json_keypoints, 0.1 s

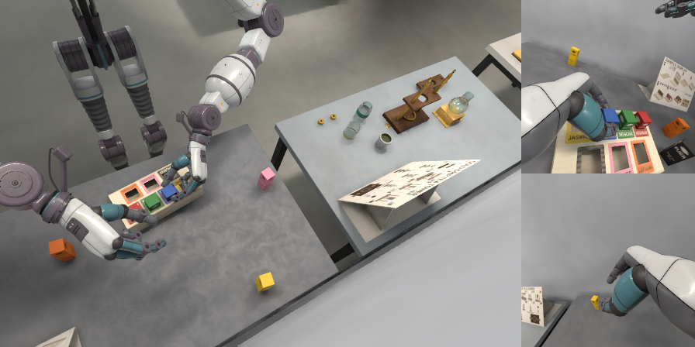R 734 -82 357, 17 76 -62, 98 -7 19, 24, tips 22 27 153, 22 88 155, 8 55 93. L 539 17 90, 12 -83 -55, -99 -14 0, 19, tips 23 -31 153, 23 -85 155, 9 -56 79. Base. Camera 978 -81 1049, -34 35 -88, 49 86 15
{"right": {"points": [713.9, -174.2, 431.5, 712.8, -81.0, 352.8, 755.7, -83.9, 360.9], "thumb": [21.7, 27.3, 153.1], "index": [22.2, 88.0, 154.6], "middle": [8.3, 54.9, 93.0]}, "left": {"points": [524.7, 116.4, 155.5, 519.0, 14.1, 90.1, 558.1, 19.5, 90.1], "thumb": [22.8, -30.6, 153.2], "index": [22.7, -85.3, 154.6], "middle": [8.9, -55.6, 78.8]}, "base": [0.0, 0.0, 0.000]}

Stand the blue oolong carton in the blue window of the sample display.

{"right": {"points": [713.6, -174.1, 431.5, 712.7, -80.9, 352.8, 755.4, -83.8, 360.9], "thumb": [21.8, 26.8, 153.2], "index": [22.8, 87.3, 154.6], "middle": [8.2, 54.9, 93.0]}, "left": {"points": [524.2, 116.7, 156.5, 517.1, 14.2, 91.0, 559.0, 20.1, 90.9], "thumb": [22.8, -27.6, 153.2], "index": [22.2, -88.4, 154.6], "middle": [8.9, -55.6, 78.7]}}
